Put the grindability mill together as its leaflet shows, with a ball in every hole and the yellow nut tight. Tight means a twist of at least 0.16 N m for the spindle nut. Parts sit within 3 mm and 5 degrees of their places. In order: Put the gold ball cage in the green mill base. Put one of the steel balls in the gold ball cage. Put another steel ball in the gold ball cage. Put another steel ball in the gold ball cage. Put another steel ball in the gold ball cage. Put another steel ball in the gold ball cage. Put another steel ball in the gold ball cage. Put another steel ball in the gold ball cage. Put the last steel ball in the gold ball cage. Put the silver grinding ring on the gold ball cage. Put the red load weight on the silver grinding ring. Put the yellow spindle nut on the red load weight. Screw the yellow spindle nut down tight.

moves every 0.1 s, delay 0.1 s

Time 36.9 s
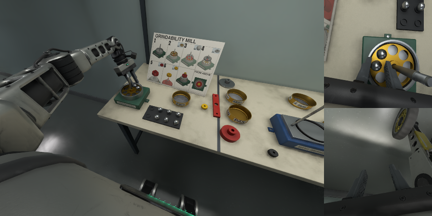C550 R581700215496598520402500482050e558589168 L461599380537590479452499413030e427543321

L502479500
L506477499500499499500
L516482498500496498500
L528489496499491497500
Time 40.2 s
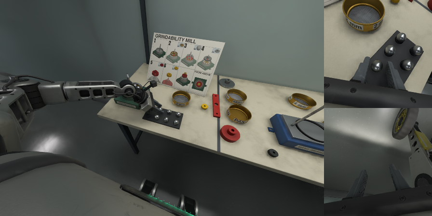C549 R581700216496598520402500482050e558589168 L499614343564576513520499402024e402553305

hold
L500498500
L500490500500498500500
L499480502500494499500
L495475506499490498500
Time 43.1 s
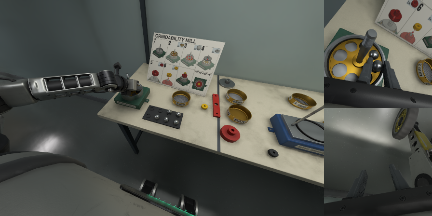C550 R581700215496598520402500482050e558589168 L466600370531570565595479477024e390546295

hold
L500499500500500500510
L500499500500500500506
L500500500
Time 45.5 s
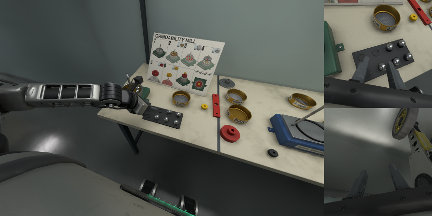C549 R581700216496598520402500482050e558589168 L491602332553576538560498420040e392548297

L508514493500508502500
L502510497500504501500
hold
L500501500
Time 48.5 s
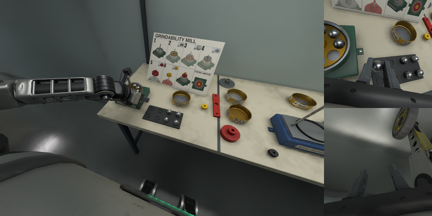C549 R581700216496598520402500482050e558589168 L476596350547572551582488444024e387542291

L468489531499483495500
L470490528499484495500
L476496522499487496500
L484505515500491497500
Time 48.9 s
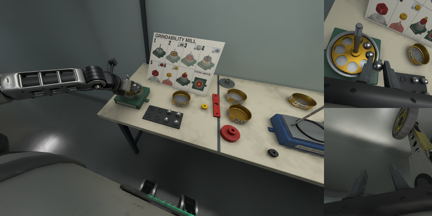C549 R581700216496598520402500482050e558589168 L463592362539570560591480464024e384539288

L491513508500495499500
L497516502
L500515500
L500513499
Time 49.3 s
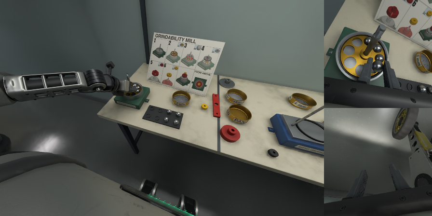C549 R581700216496598520402500482050e558589168 L461598364537570562593479468024e385541289

L500509500
hold
hold
hold
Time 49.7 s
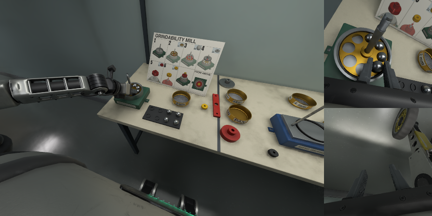C549 R581700216496598520402500482050e558589168 L461600364537570562593479468024e385542289

L500499500500500500510
L500500500500500500506
hold
hold
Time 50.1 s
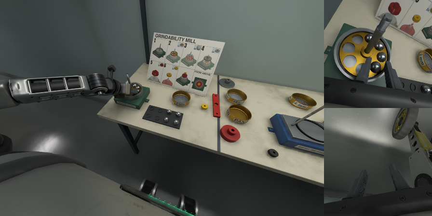C549 R581700216496598520402500482050e558589168 L461600364537570562593479468030e385542289

L500494500
L500484500
L502478499500501500500
L507477496500502500500
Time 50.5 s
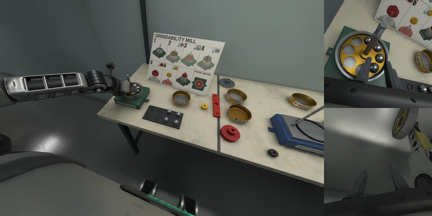C549 R581700216496598520402500482050e558589168 L461595364537570561592479468030e385540288

L518482491501506502500e503497505
L530488485501510503500e507500511
L540495480501513504500e512508516
L546501477502515505500e516515519
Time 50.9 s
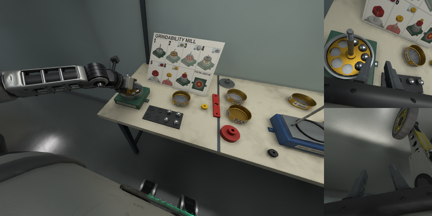C549 R581700216496598520402500482050e558589168 L473589358542570557588483455030e387541292

L548507475502517506500e521517522
L547513475502517506500
L546518476502516505510
L546520476501516505500
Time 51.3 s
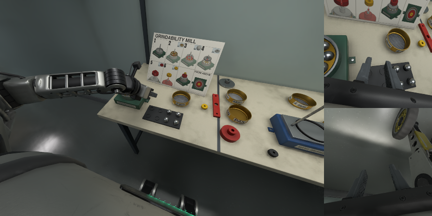C549 R581700215496598520402500482050e558589168 L494594347549573548575492434035e398550302

L540521478501516505500
L532521483502514504500
L522520488501511503500e517509509
L511517494501507502500e510504505
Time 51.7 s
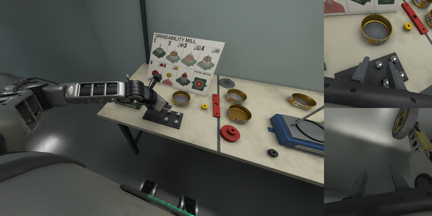C549 R581700216496598520402500482050e558589168 L508603339553575539560498420040e408556308

L504511497501504501500
hold
L500501500
hold
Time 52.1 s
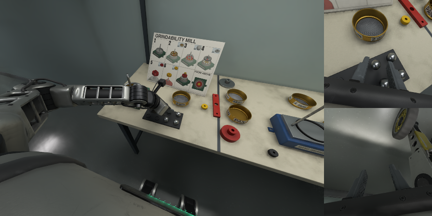C549 R581700216496598520402500482050e558589168 L509606339554576537557500418040e409557308

hold
L502507502
L505513503
L505514503
L502511502
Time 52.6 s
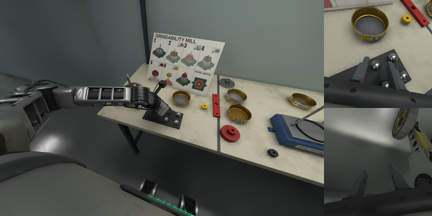C550 R581700215496598520402500482050e558589168 L511610339554575537557500418040e411559308

L501509501
L500508500
hold
hold
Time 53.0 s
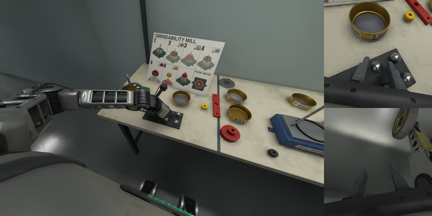C549 R581700216496598520402500482050e558589168 L511614340554576537557500418040e411561307

L500500500
L500500500500500500477
hold
hold
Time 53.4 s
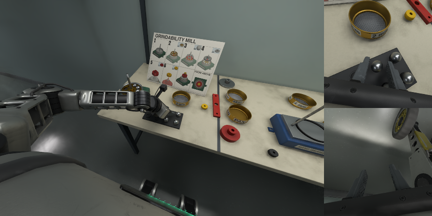C549 R581700216496598520402500482050e558589168 L511614340554575537557500418024e411561307

hold
L500494500
L499485501500499500500
L494475503500498500500
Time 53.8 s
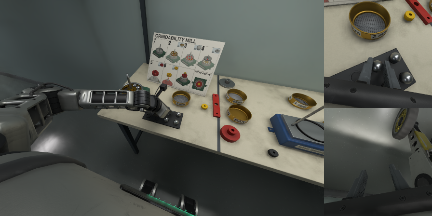C550 R581700215496598520402500482050e558589168 L511611340554576538558500418024e411560308

L486467507500497500500
L475466512501496499500
L465472516501494499500
L459477519501493499500e470475484
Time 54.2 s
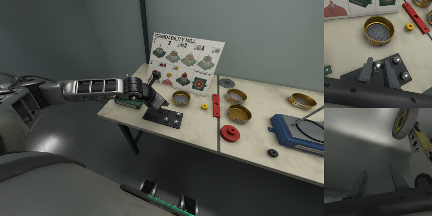C549 R581700216496598520402500482050e558589168 L501598345552575542563500422024e402552305

L457479520501493499500
L455483520501494498500
L454487520501494498500
L452493519501494499500
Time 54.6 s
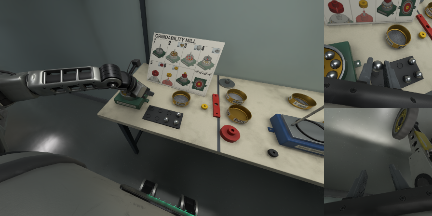C549 R581700216496598520402500482050e558589168 L481590354549573548570499429024e390542296

L452499518501494500500
L453503517501494499500
L455505516501495499500
L464510512501496500500
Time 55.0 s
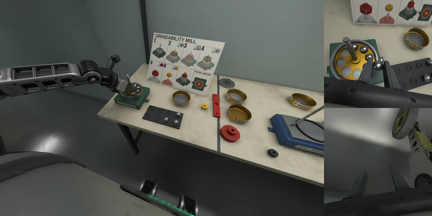C549 R581700216496598520402500482050e558589168 L461591361546571553576499435024e382536286

L477517508501497500500
L489520504
L496517502
L499514500
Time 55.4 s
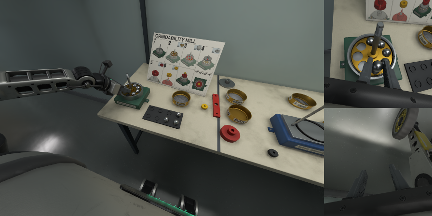C550 R581700215496598520402500482050e558589168 L454598364545571555578500437024e382536284

L500511499
L501507499
L500503500
hold
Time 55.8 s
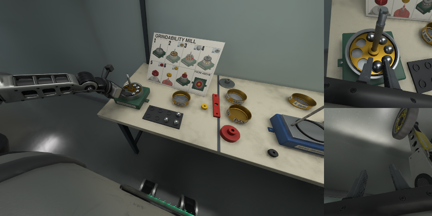C549 R581700215496598520402500482050e558589168 L454601363544571555578500437024e382537285

L500500500
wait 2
L500500500500500500510
L500500500500500500506
hold
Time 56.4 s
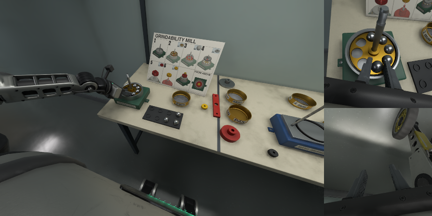C549 R581700216496598520402500482050e558589168 L454602363544571555578500437034e382537285

hold
L500495500
L500485500
L501479499
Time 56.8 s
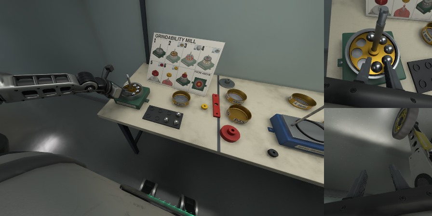C550 R581700215496598520402500482050e558589168 L454600363544571555578500437030e382536284

L505479497500501500500
L513486492500502500500
L522496485499504501500
L531503478499506501500
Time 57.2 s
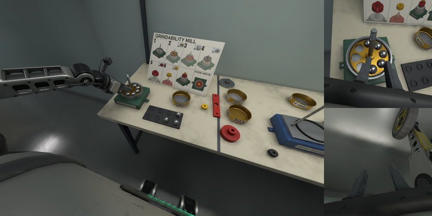C549 R581700216496598520402500482050e558589168 L458593361545571554576500435030e382535285

L537506473499507501500
L541508471498507501510e509510515
L542508471498508501500
L542508471499508501500
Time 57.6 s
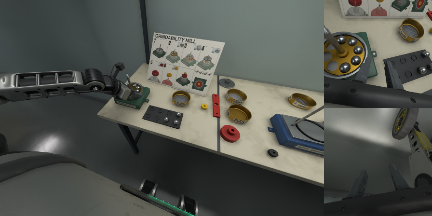C549 R581700215496598520402500482050e558589168 L474595349549573547569500428040e386540291

L541509469499508502500
L542508470499508502500
L542508470498507501500
L538510472498507501500e525519520
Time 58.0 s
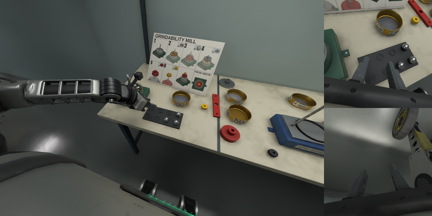C549 R581700216496598520402500482050e558589168 L493599336553575540560500420040e395550299

L532512476499507501500e524515517
L523513484499506501500e519513511
L512514491499504501500
L504512496
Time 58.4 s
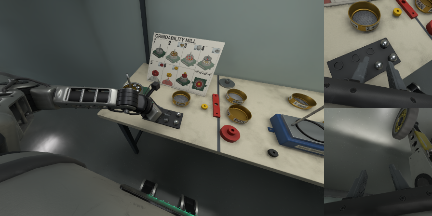C549 R581700215496598520402500482050e558589168 L505604327555577533552500415040e403555304

L501505499500501500500
hold
hold
hold
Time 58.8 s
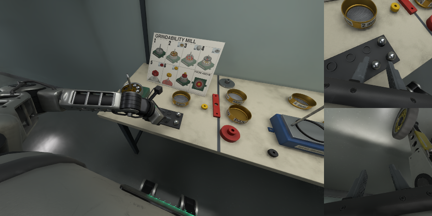C549 R581700216496598520402500482050e558589168 L505606326555577533551500414040e404556304

L502507502
L504513503
L503514502
L502511501
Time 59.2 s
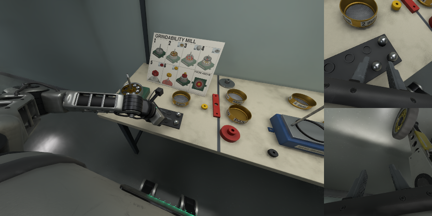C550 R581700215496598520402500482050e558589168 L506611327555577532551500414040e405558304

L501510501
L500509500
L500505500
hold
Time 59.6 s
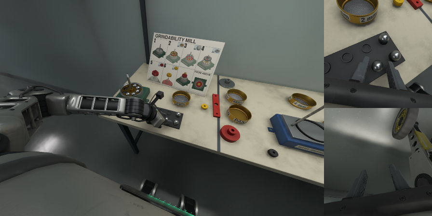C549 R581700216496598520402500482050e558589168 L507614327555577533551500414040e406560304

hold
L500500500500500500477
hold
hold
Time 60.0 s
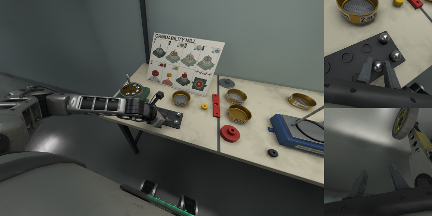C549 R581700216496598520402500482050e558589168 L507614327555577533551500414024e406560304

hold
L500498500
L500489500
L498478501500501499500
L489471504500503499500
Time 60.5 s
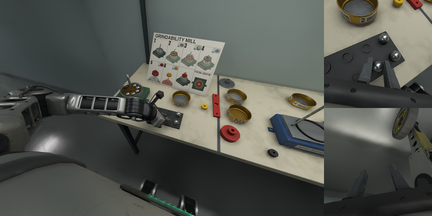C550 R581700215496598520402500482050e558589168 L507611327555577532551500414024e405558304

L478469508500504499500
L466474512501506499500
L457482515501507498500
L453486516500507498500
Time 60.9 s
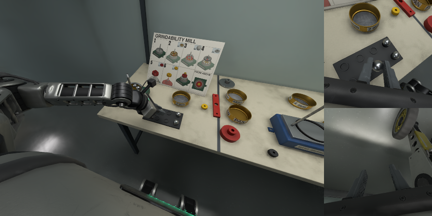C549 R581700216496598520402500482050e558589168 L495599331559576529545500410024e392545297

L453486517500506498500
L453486517501506499500
L453486517501507499500
L454487519501507498500
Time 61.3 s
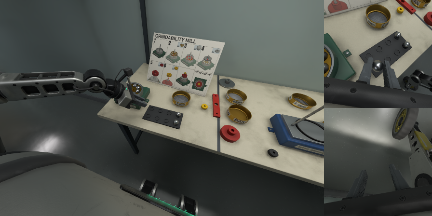C549 R581700216496598520402500482050e558589168 L474593339563574524536499407024e382535284

L457489523501507498500
L463495531500508498500
L470500539500507498500
L477504542501506499500
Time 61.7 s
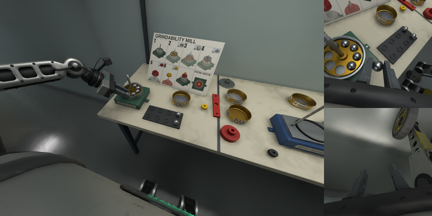C549 R581700216496598520402500482050e558589168 L456590351567572517526498403024e382534284

L482506540501505499500
L487513530501503500500e514510521
L492519519501502500500
L496519509
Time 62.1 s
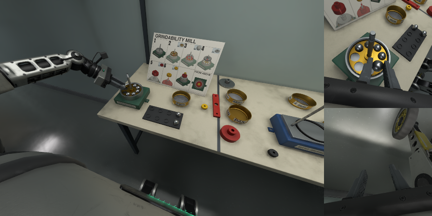C550 R581700215496598520402500482050e558589168 L449594366569571513520499402024e388539293

L499517502
L500514500
L500511500
L500506499
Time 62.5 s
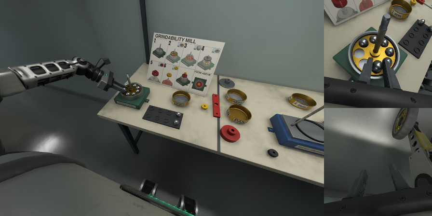C549 R581700216496598520402500482050e558589168 L449601368570571513519500402024e389542295

hold
hold
hold
L500500500500500500510
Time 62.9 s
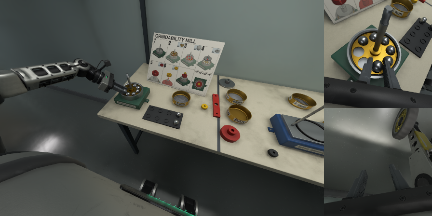C549 R581700215496598520402500482050e558589168 L449602367569571513519500402024e389542295

L500500500500500500506
L500498500
L500490501
L500482500
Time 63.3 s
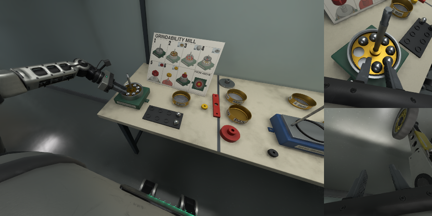C550 R581700215496598520402500482050e558589168 L449600368570571513519499402030e389541294

L501478495
L504477489500501500500
L510483477500502500500
L515490466500502501500
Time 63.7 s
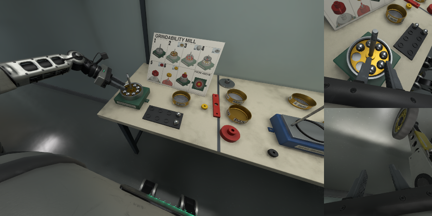C550 R581700215496598520402500482050e558589168 L451591362569571512518500402030e385537290

L521494459499503501500
L527496459499504501500
L536501467500504501500
L543505477500504501500
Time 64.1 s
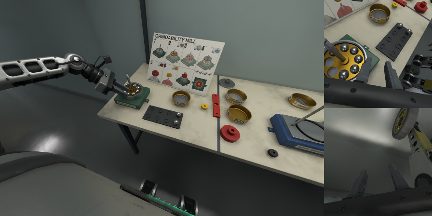C549 R581700216496598520402500482050e558589168 L463589346568572509513500401030e382534285

L547508486500504500500
L549510491500503500510
L550510492499503501500e523514530
L549510493500504501500e526510531
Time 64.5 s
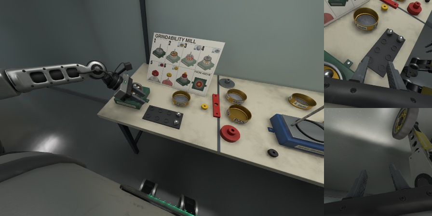C549 R581700216496598520402500482050e558589168 L484594340568573505508499400040e390540296

L549510493500504501500e529511530
L549510493500503501500e532514528
L549510493500503501500
L547511493500503501500
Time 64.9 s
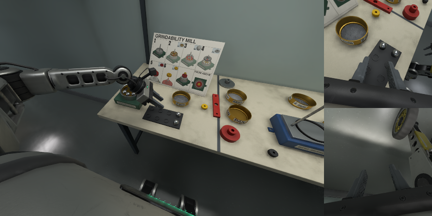C549 R581700215496598520402500482050e558589168 L506598337567574501502499400040e404546308

L542513494500503501500
L534515495
L521516496500502500500
L509514498
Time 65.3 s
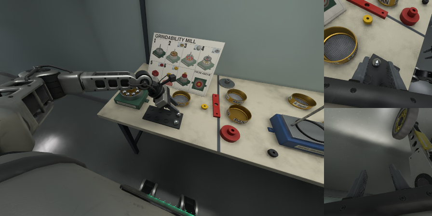C549 R581700216496598520402500482050e558589168 L521605335566575498498499400040e416551314

L502508500
hold
hold
hold
L503506500
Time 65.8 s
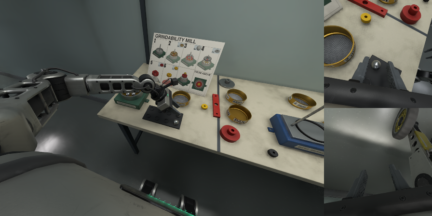C549 R581700216496598520402500482050e558589168 L521607335566575498498499400040e417553314

L505513500
L505514500
L503511500
L501509500
